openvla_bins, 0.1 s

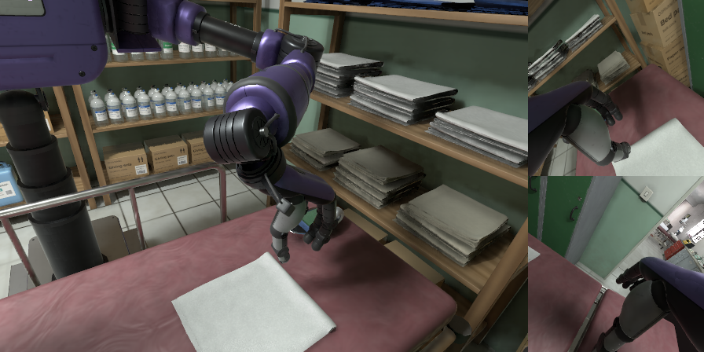R -529 83 277, -5 86 51, 53 45 -72, 168, tips 26 -19 216, 37 182 218, 7 183 219, -22 184 213, -49 181 180. L 83 162 694, -5 85 52, -82 27 -51, 61, tips 27 -37 218, 41 -125 219, 11 -125 219, -17 -70 115, -37 -69 104. Camera 1273, 5 -86 -51

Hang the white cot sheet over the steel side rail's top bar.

128 128 128 128 128 128 255 128 128 128 128 128 128 128 128 128 128 128 128 128 128 128 123 141 125 128 128 128 89 128 128 128 128 128 128 128 128 128 128 128 128 128 128 129
